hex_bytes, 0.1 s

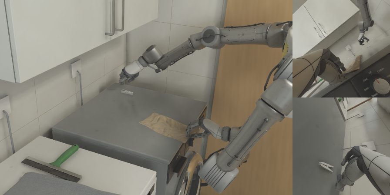R -85 730 1718, -37 83 42, -75 0 -66, 19, tips 16 26 122, 18 75 123, 7 47 80, -11 43 71. L 231 772 1270, -68 67 30, 61 74 -27, 5, tips 17 -39 134, 25 -62 135, 7 -59 135, -11 -57 132. Camera 787, 2 43 90, 100 -4 0

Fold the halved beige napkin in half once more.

800800800800800800D178008008008008008008008008008008008008047F2808800800800FF98037F0800800813801800814801800817800
